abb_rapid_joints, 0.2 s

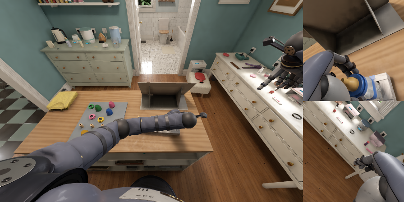R joints 103 56 -92 83 59 -100 85, 604 -453 405, 0 0 -100, 43 -90 0, 96, tips 15 -12 123, 21 106 124, 4 106 125, -13 107 122, -28 104 102. L joints 47 -1 -74 87 6 -105 93, 501 -64 123, 2 0 -100, -91 -42 -2, 43, tips 15 -16 125, 24 -74 125, 6 -75 126, -10 -40 66, -22 -39 60. Torso joints 846. Base. Camera 128 16 706, 66 14 -74, 20 -98 0
T_ROB_R: MoveAbsJ [103.3,55.8,-91.6,82.8,58.6,-99.8,85.4], vmax, fine, tool0;
T_ROB_R: g_MoveTo 96.0;
T_ROB_R: Set_thumb [15.0,-12.0,123.1];
T_ROB_R: Set_index [21.1,105.7,124.2];
T_ROB_R: Set_middle [4.0,106.2,125.3];
T_ROB_R: Set_ring [-12.5,106.7,121.6];
T_ROB_R: Set_little [-28.2,104.4,102.2];
T_ROB_L: MoveAbsJ [46.7,-0.6,-73.5,87.4,6.3,-105.1,93.3], vmax, fine, tool0;
T_ROB_L: g_MoveTo 42.8;
T_ROB_L: Set_thumb [15.2,-16.4,124.7];
T_ROB_L: Set_index [24.2,-73.8,125.5];
T_ROB_L: Set_middle [6.5,-74.6,125.7];
T_ROB_L: Set_ring [-9.8,-40.1,65.7];
T_ROB_L: Set_little [-21.6,-39.4,59.6];
Set_torso [846.1];
Set_base [0.0,0.0,0.0];

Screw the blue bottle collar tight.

T_ROB_R: MoveAbsJ [103.4,55.7,-91.6,82.8,58.6,-99.9,85.4], vmax, fine, tool0;
T_ROB_R: Set_thumb [14.9,-11.9,123.1];
T_ROB_L: MoveAbsJ [47.2,2.2,-74.5,90.3,7.8,-100.8,88.3], vmax, fine, tool0;
T_ROB_L: g_MoveTo 28.2;
T_ROB_L: Set_thumb [15.2,-18.9,124.2];
T_ROB_L: Set_index [24.2,-71.5,125.4];
T_ROB_L: Set_middle [6.5,-73.0,125.1];
T_ROB_L: Set_ring [-9.9,-40.1,65.1];
T_ROB_L: Set_little [-21.4,-39.0,59.3];
Set_base [0.0,0.1,0.0];
